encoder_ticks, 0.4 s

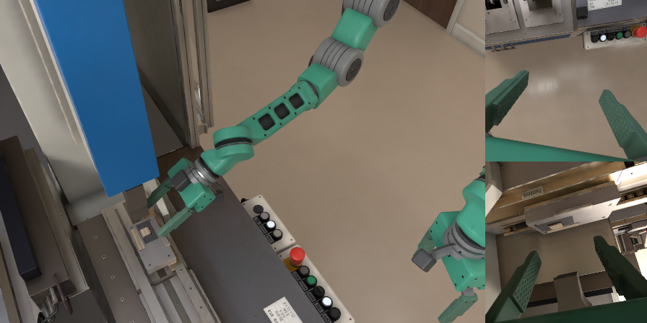R joints -17 -6 35 65 145 48 -165, 655 -102 146, 83 -1 -55, 2 100 1, 76. L joints 22 -55 84 92 112 160 -114, 316 351 278, 7 -2 -100, -39 -92 -1, 104. Torso joints 543. Base. Camera 781 497 1022, -33 -56 -76, -86 50 0
1858,1985,2441,2789,3701,2593,168,76,2298,1419,3005,3094,3324,3871,748,104,543,0,0,2048

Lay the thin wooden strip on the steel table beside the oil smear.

1863,1996,2434,2778,3704,2577,167,76,2298,1419,3005,3093,3323,3871,748,104,543,0,0,2048
